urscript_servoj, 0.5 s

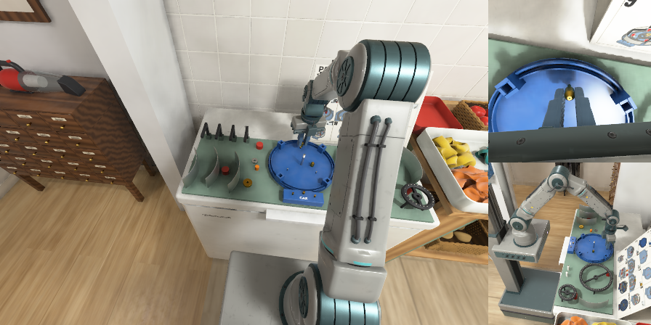R joints 0 36 1 97 -1 48 -13, 598 7 61, 0 0 -100, 25 -97 0, 13. Torso joints 505. Base. Camera -1 160 660, 62 8 -78, 13 -99 0
servoj([0.0011, 0.6225, 0.0210, 1.6857, -0.0209, 0.8294, -0.2261])
rq_move(225)
set_torso([0.505])
set_base([0.000, 0.000, 0.0000])

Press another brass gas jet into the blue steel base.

servoj([0.0004, 0.6454, 0.0207, 1.6893, -0.0217, 0.8019, -0.2251])
rq_move(255)
set_base([0.000, 0.000, -0.0001])
